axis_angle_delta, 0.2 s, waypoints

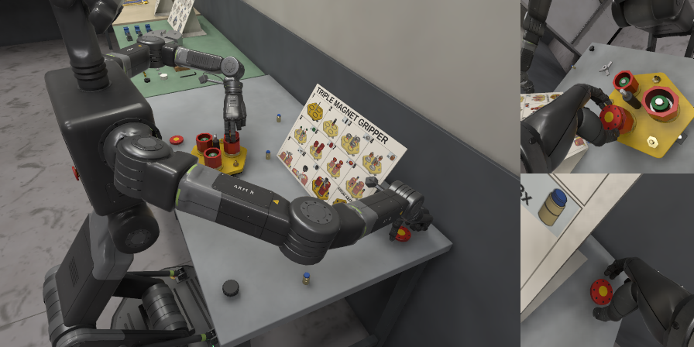R 624 -441 847, 0 0 -100, 100 7 0, 69, tips 15 4 124, 24 89 125, 7 89 126, -10 41 66, -21 39 59. L 389 143 931, 0 0 -100, 49 87 0, 48, tips 15 -15 124, 24 -77 126, 6 -78 125, -10 -43 56, -22 -42 51. Base. Camera -58 -759 1597, 41 65 -65, 85 -53 0

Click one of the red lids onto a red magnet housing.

right position: 0.0 0.0 -0.5; gripper: 6.9; thumb: 0.0 0.1 0.0; index: 0.0 0.0 0.0; middle: 0.0 0.0 0.0; ring: 0.0 0.0 -0.1; little: 0.0 0.0 0.0
left position: 0.0 0.0 -0.2; gripper: 3.3; thumb: 0.1 -2.3 -0.5; index: -0.1 1.1 -0.2; middle: 0.0 1.2 -0.3; ring: 0.0 0.1 0.0; little: 0.1 0.0 0.0
base: 0.0 0.0 0.0
